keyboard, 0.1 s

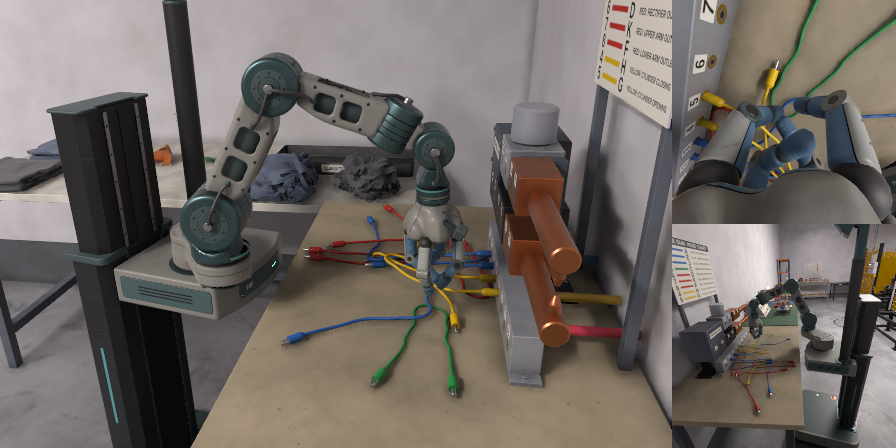R 174 516 976, 5 100 2, -90 4 43, 0, tips 0 -13 159, 31 0 158, 0 -3 148, 23 0 98. Base. Camera 601, -1 38 93, 100 2 0

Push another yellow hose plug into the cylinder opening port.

> a1 s1 q1
